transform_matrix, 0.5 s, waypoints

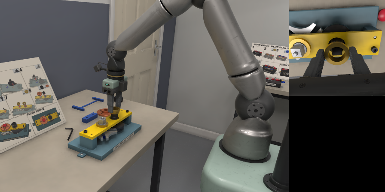R 532 32 977, 0 0 -100, 1 -100 0, 45. Camera 52 833 1360, 38 -86 -33, -90 -43 8
matrix: 1.000 0.006 -0.002 0.532 0.006 -1.000 0.000 0.032 -0.002 0.000 -1.000 0.977; gripper: 0.045

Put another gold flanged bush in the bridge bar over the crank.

matrix: 1.000 0.006 -0.001 0.531 0.006 -1.000 0.000 0.032 -0.001 0.000 -1.000 0.970; gripper: 0.039
